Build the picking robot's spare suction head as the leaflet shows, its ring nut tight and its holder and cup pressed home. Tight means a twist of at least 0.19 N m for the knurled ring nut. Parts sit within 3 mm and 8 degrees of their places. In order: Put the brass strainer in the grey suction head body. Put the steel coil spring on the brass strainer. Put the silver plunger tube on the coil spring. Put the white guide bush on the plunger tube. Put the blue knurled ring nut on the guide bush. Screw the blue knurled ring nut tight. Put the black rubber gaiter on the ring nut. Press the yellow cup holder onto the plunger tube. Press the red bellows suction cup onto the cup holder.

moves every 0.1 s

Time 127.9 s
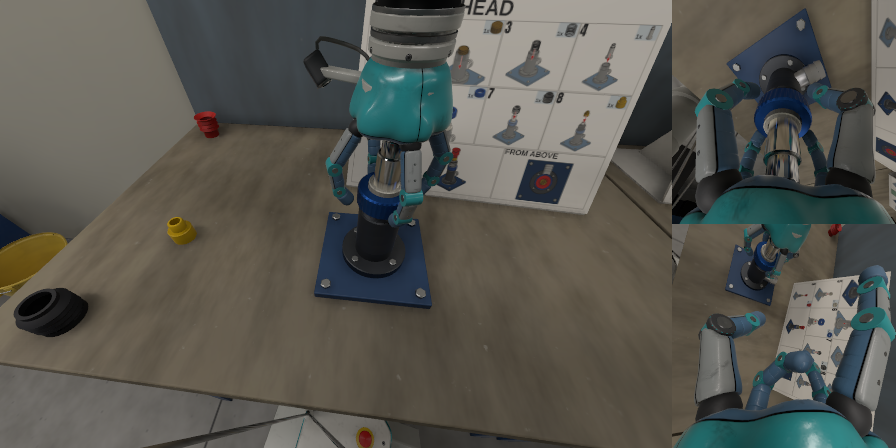C548 R565502296439571536551500586056t500465623i587500615m500534623r517500579e640457219 L512541304500600500472500596068t500541623i541500623m500459623r459500623e441483316 E516548

L500498499500444501500
L499499499500448501500
L499499500500467501500
L500499499500488500500
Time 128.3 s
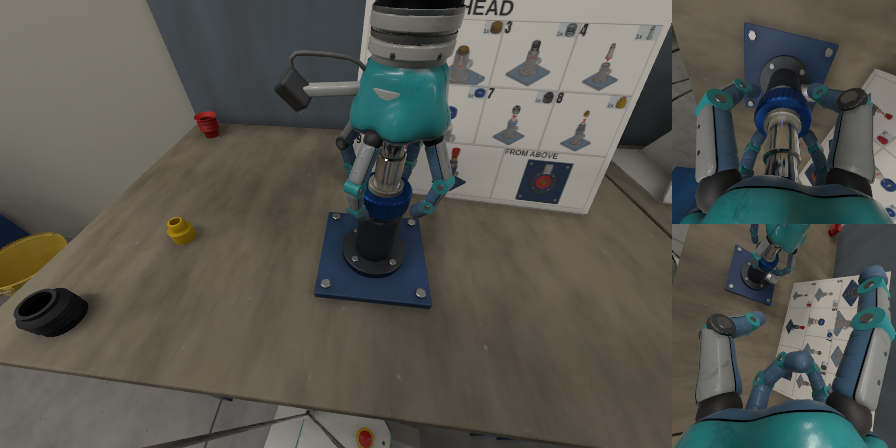C548 R565502296439571536551500586056t500465623i587500615m500534623r517500579e640457219 L511541304500600500423500564068t500541623i541500623m500459623r459500623e441487315 E516548

hold
hold
L500498500500501500500t500496500i496500500m500504500r504500500
L500498500500503500500t500488500i488500500m500512500r512500500
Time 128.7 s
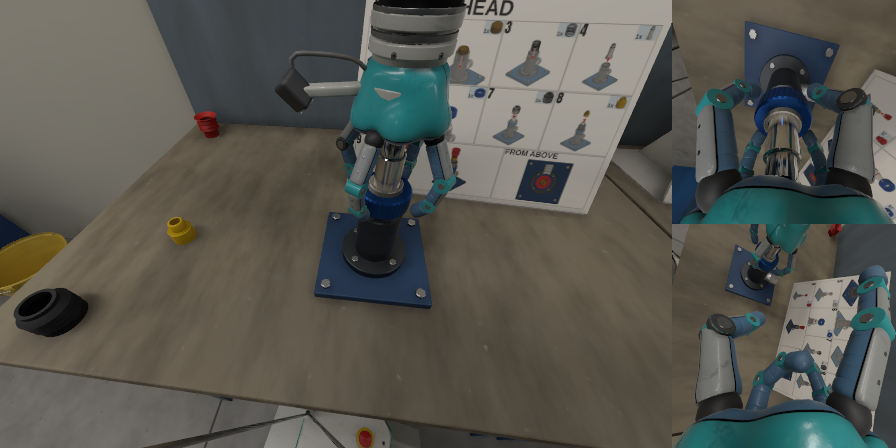C548 R565502296439571536551500586056t500465623i587500615m500534623r517500579e640457219 L512541304500600500423500564065t500539623i540500623m500461623r460500623e441487315 E516548

L500499499500508500500t500489500
L499499499500516500500t500497499i494500499m500505499r505500499
L499499499500532499500t500495498i491500498m500508498r507500498
L500500499500548499500t500492497i487500496m500513496r511500497
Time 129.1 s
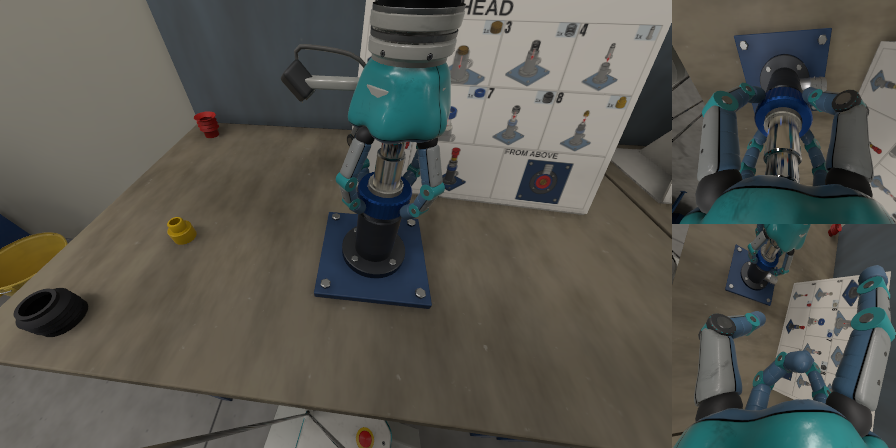C548 R565502296439570536551500586056t500465623i587500615m500534623r517500579e640457219 L512541304500600500450500587056t500534623i535500623m500466623r466500623e440485316 E516548

L500499500501555499500i488500497m500512497
L500499500501556499500
L499499500501555499500
L499499500500555499500
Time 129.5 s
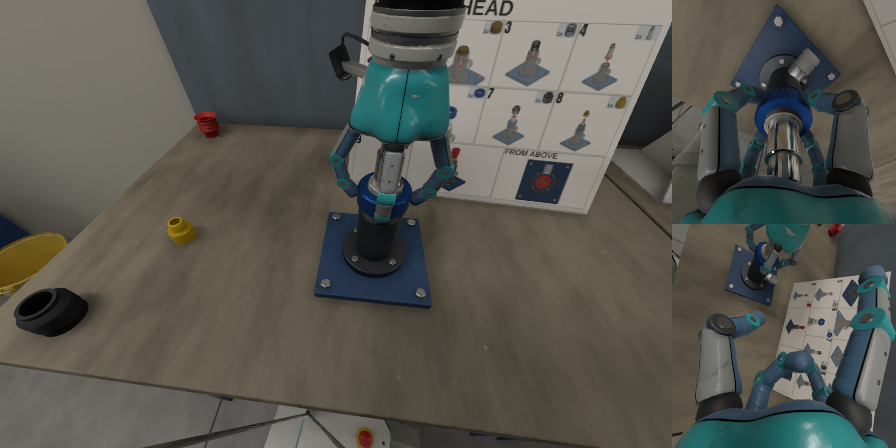C548 R565502296439570536551500586056t500465623i587500615m500534623r517500579e640457219 L512541304500600500529500596055t500534623i534500623m500466622r466500623e441481317 E516548

L499499500500556499500
L500499500501556499500
L500499500501556499500
L499499500500556499500
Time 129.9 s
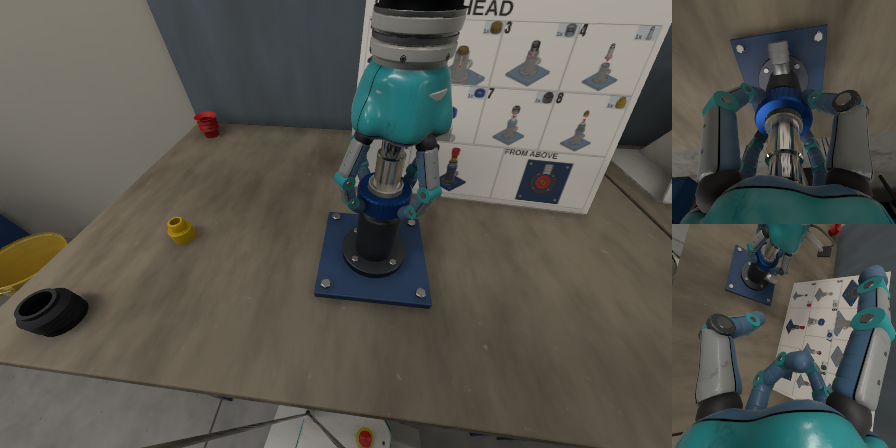C548 R565502296439571536551500586056t500465623i587500615m500534623r517500579e640457219 L512541304500600500590500543055t500534623i534500623m500466622r466500623e442477318 E516548

L500499500500556499500
L500499500500556499500
L500499500500556499500
L500499500500556498500
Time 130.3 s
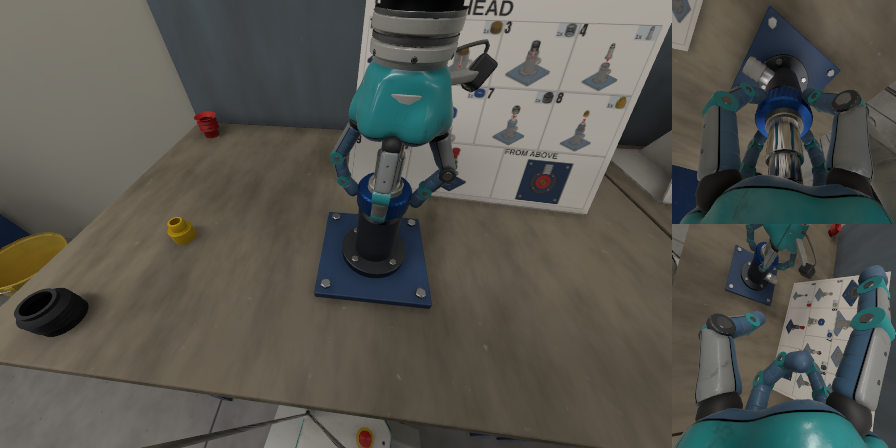C548 R565502296439571536551500586056t500465623i587500615m500534623r517500579e640457219 L512541304499600500593501463055t500534623i534500623m500466622r466500623e443474318 E516548

L500499500500556498500
L500499500500556499500
L500499500500556499500
L500499500500556499500
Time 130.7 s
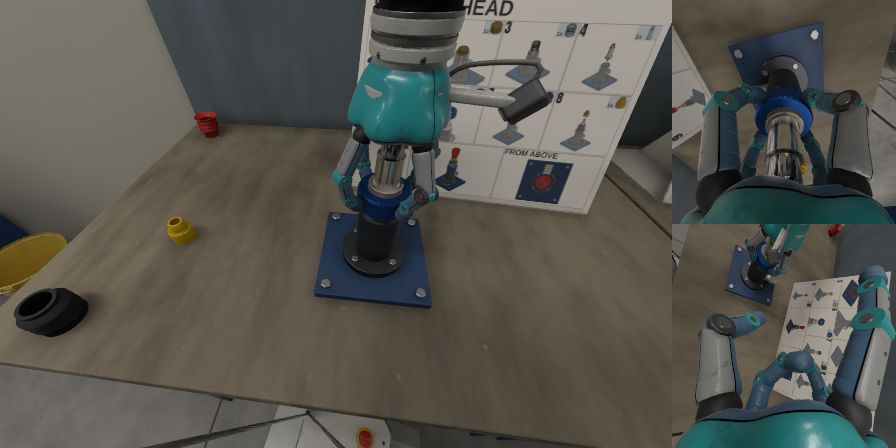C548 R565502296439571536551500586056t500465623i587500615m500534623r517500579e640457219 L511541304500600500536500407055t500534623i534500623m500466622r466500623e443472318 E516548

L500499500500556499500
L500499499500556499500
L500499499500556499500
L500499499500555499500
